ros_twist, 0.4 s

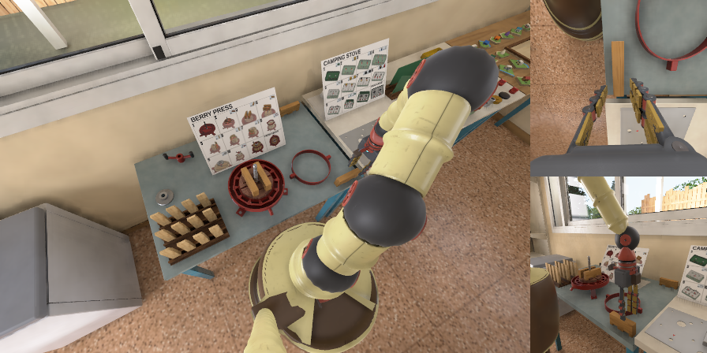R 339 -419 859, 0 0 -100, 99 12 0, 46. Base. Camera 35 162 1707, 44 -18 -88, -38 -93 0

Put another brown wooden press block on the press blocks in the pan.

twist: {linear: {x: 0.001, y: -0.010, z: -0.069}, angular: {x: 0.00, y: 0.00, z: -0.04}}
gripper: {position: 0.046}
cmd_vel: {linear: {x: 0.000, y: 0.000}, angular: {z: 0.000}}
